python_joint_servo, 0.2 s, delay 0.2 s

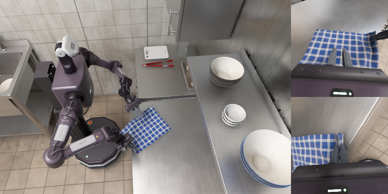R joints 85 105 -95 135 -54 -24 -9, 399 -382 881, 51 -5 -86, -74 -53 -41, 4. L joints 46 15 -61 109 -42 -47 -109, 468 -183 942, 49 -68 -55, -82 -57 -2, 15. Torso joints 668. Camera 463 -913 2172, 3 59 -81, 100 -8 -2
right.servo_j([1.478, 1.830, -1.666, 2.362, -0.950, -0.412, -0.153])
right.gripper.move(0.004)
left.servo_j([0.805, 0.258, -1.070, 1.895, -0.733, -0.828, -1.905])
left.gripper.move(0.015)
torso.move(0.668)

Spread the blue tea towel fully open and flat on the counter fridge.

right.servo_j([1.478, 1.829, -1.665, 2.361, -0.952, -0.411, -0.151])
right.gripper.move(0.000)
left.servo_j([0.871, 0.190, -1.039, 1.604, -0.668, -0.645, -2.014])
left.gripper.move(0.011)
